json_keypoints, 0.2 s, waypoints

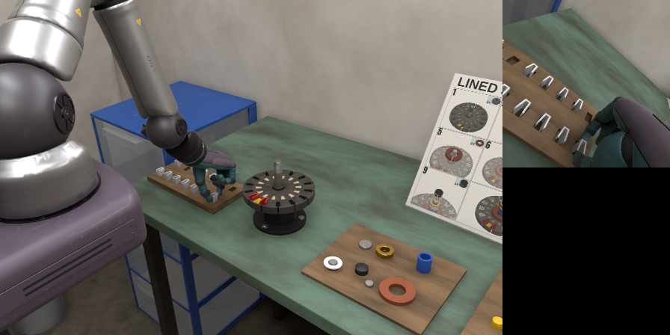R 465 139 35, 0 0 -100, 100 0 0, 7, tips 15 31 124, 15 62 125, 7 44 74, -10 41 66, -21 39 60. Base. Camera -128 -538 592, 64 60 -48, 66 -75 -6
{"arm": {"points": [465.4, 139.6, 154.5, 451.5, 139.1, 34.6, 478.9, 139.2, 34.5], "thumb": [15.0, 30.6, 123.9], "index": [15.3, 62.1, 125.3], "middle": [6.5, 43.8, 74.0], "ring": [-9.9, 40.6, 66.4], "little": [-21.2, 38.9, 59.6]}, "base": [0.0, 0.0, 0.000]}

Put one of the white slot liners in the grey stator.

{"arm": {"points": [465.5, 139.7, 176.7, 453.7, 139.0, 56.8, 476.7, 139.2, 56.7], "thumb": [14.9, 33.6, 123.9], "index": [16.3, 57.1, 125.3], "middle": [6.5, 43.9, 74.2], "ring": [-9.9, 40.7, 65.8], "little": [-20.9, 38.8, 59.6]}}
